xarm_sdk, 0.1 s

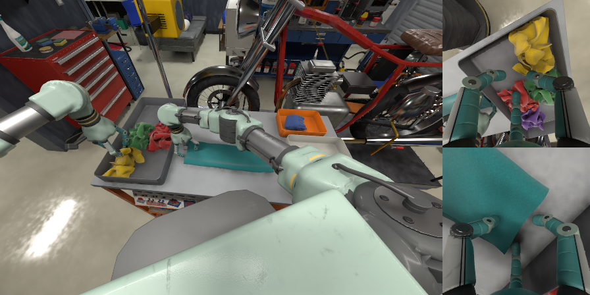R 572 -13 898, -5 -11 -99, 42 90 -12, 64, tips 0 -40 147, 34 19 147, -35 20 146. L 558 246 1050, 0 0 -100, 35 94 0, 42, tips 0 29 147, 25 -14 147, -25 -15 147. Base. Head -20 54. Camera 97 -23 1529, 55 -20 -81, -34 -94 0
right.set_servo_cartesian([572.4, -13.0, 898.4, -172.8, 0.0, 154.9])
right.set_gripper_position(380)
right.move_thumb(0.0, -40.0, 146.8)
right.move_index(34.4, 19.5, 147.0)
right.move_middle(-34.6, 19.6, 146.4)
left.set_servo_cartesian([557.9, 245.9, 1049.8, 180.0, 0.2, 159.8])
left.set_gripper_position(251)
left.move_thumb(0.0, 29.0, 146.6)
left.move_index(25.3, -14.3, 146.5)
left.move_middle(-24.7, -14.7, 146.7)
base.move(0.0, 0.0, 0.0)
head.move(-20.0, 54.0)

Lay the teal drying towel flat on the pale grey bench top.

right.set_servo_cartesian([572.4, -12.9, 898.3, -172.9, 0.1, 154.9])
right.set_gripper_position(345)
right.move_thumb(0.0, -35.1, 146.8)
right.move_index(29.4, 16.5, 147.0)
right.move_middle(-30.6, 17.6, 146.4)
left.set_servo_cartesian([558.0, 246.3, 1049.6, 180.0, 0.2, 159.8])
left.set_gripper_position(249)
left.move_thumb(0.0, 28.8, 146.5)
left.move_index(25.9, -14.3, 147.0)
left.move_middle(-24.5, -14.7, 146.7)
